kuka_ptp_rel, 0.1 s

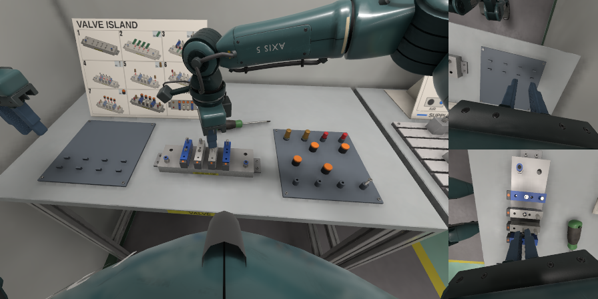R joints 108 7 -108 87 -71 76 -29, 440 31 90, 0 -1 -100, 97 24 0, 8. L joints 104 76 -91 102 -84 101 -158, 415 410 155, 0 0 -100, 7 100 0, 24. Torso joints 358. Base. Head 0 48. Camera 108 0 428, 67 0 -74, 0 -100 0

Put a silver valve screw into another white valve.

R: PTP_REL {A1 -0.21, A2 -0.03, A3 -0.15, A4 0.04, A5 -0.19, A6 -0.21, A7 0.07}
R: GRIP(0.3)
